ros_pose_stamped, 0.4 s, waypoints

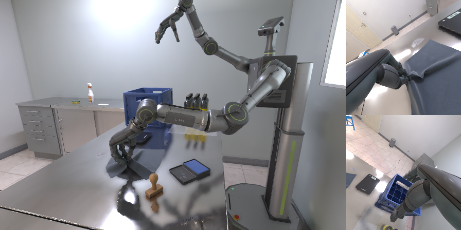R 696 140 612, 0 0 -100, 100 0 0, 114, tips 18 -13 147, 25 124 148, 5 125 149, -15 125 145, -33 123 122. L 737 685 70, 2 -8 -100, -100 -8 -1, 0, tips 17 -47 148, 25 -61 150, 4 -59 149, -15 -58 144, -33 -60 130. Camera 386 1270 426, 23 -94 -25, -97 -24 -1
right_pose: {position: {x: 0.6963, y: 0.1400, z: 0.6123}, orientation: {x: -0.707, y: -0.707, z: 0.002, w: 0.000}}
right_gripper: {position: 0.1142}
right_thumb: {thumb_x: 0.0177, thumb_y: -0.0127, thumb_z: 0.1470}
right_index: {index_x: 0.0251, index_y: 0.1241, index_z: 0.1484}
right_middle: {middle_x: 0.0047, middle_y: 0.1246, middle_z: 0.1491}
right_ring: {ring_x: -0.0149, ring_y: 0.1251, ring_z: 0.1447}
right_little: {little_x: -0.0334, little_y: 0.1229, little_z: 0.1224}
left_pose: {position: {x: 0.7374, y: 0.6850, z: 0.0699}, orientation: {x: 0.733, y: -0.679, z: 0.033, w: 0.024}}
left_gripper: {position: 0.0000}
left_thumb: {thumb_x: 0.0169, thumb_y: -0.0469, thumb_z: 0.1481}
left_index: {index_x: 0.0249, index_y: -0.0614, index_z: 0.1500}
left_middle: {middle_x: 0.0044, middle_y: -0.0591, middle_z: 0.1492}
left_ring: {ring_x: -0.0146, ring_y: -0.0575, ring_z: 0.1443}
left_little: {little_x: -0.0332, little_y: -0.0597, little_z: 0.1300}

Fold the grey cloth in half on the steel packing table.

right_pose: {position: {x: 0.6962, y: 0.1398, z: 0.6125}, orientation: {x: -0.707, y: -0.707, z: 0.001, w: 0.000}}
left_pose: {position: {x: 0.7431, y: 0.6362, z: 0.1071}, orientation: {x: 0.765, y: -0.643, z: 0.023, w: 0.015}}
left_gripper: {position: 0.0002}
left_thumb: {thumb_x: 0.0227, thumb_y: -0.0858, thumb_z: 0.1284}
left_index: {index_x: 0.0227, index_y: -0.0369, index_z: 0.1387}
left_middle: {middle_x: 0.0058, middle_y: -0.0483, middle_z: 0.1432}
left_ring: {ring_x: -0.0145, ring_y: -0.0573, ring_z: 0.1442}
left_little: {little_x: -0.0331, little_y: -0.0597, little_z: 0.1300}
